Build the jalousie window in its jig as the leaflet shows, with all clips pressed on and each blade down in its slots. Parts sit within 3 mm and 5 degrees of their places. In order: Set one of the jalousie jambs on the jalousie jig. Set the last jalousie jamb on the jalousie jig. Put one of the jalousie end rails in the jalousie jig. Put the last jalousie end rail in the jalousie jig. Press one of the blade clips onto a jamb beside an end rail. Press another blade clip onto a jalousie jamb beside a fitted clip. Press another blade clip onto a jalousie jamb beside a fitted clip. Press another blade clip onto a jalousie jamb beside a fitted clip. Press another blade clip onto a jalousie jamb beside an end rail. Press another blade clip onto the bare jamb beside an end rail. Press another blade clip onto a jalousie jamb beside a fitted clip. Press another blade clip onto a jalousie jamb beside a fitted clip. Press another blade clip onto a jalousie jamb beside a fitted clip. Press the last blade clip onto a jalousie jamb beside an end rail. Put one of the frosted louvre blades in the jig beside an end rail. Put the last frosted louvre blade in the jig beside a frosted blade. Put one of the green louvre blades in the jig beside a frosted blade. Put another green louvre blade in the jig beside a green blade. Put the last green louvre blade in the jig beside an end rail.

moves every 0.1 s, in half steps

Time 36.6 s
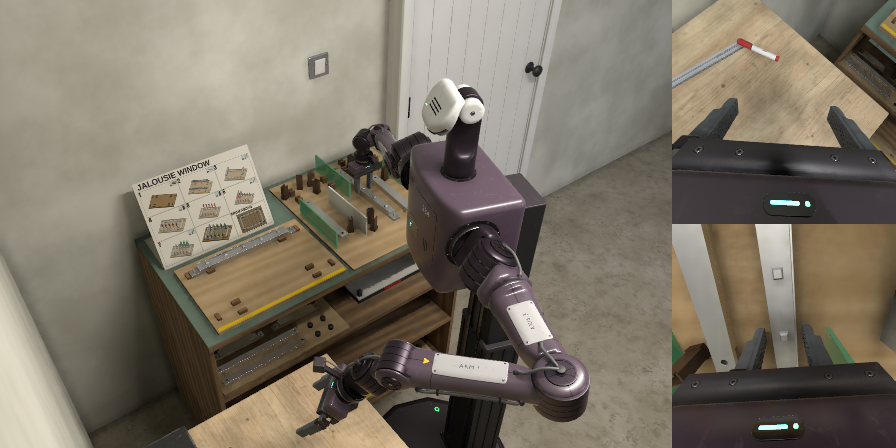C539 R522849730500600500419500442044e549768655 L482791449438577517526500596110e595725413

R503522499
R502512501
hold
hold
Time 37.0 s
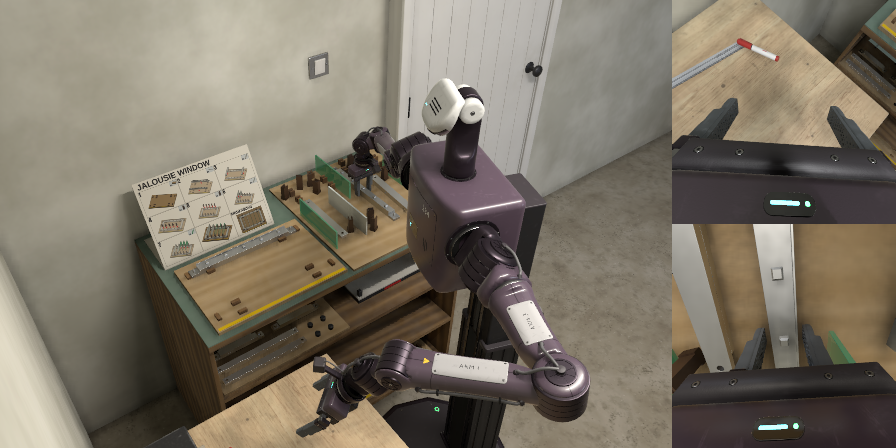C539 R522852730500600500419500442044e548767656 L482791449438577517526500596110e595725413

R503498497500500500460
R503498497500500500460
R503498499500500500460
hold
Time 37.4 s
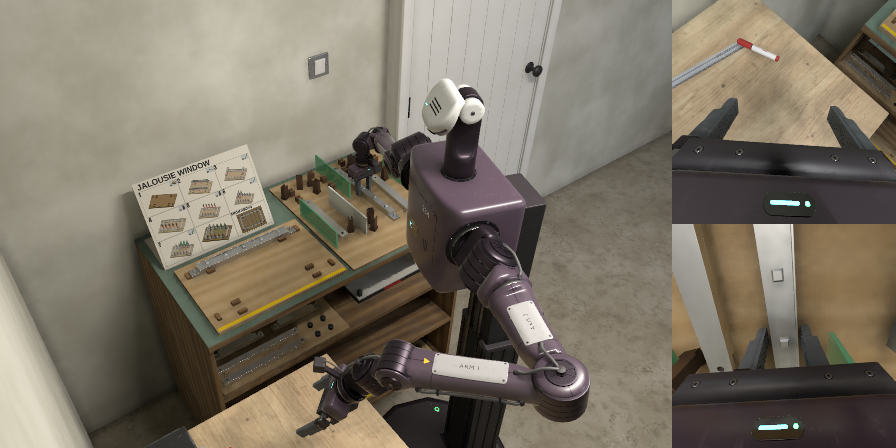C539 R523852730500600500419500442038e549767655 L482791449438577517526500596110e595725413

R500498500499500502462
hold
R503496499
R503486499
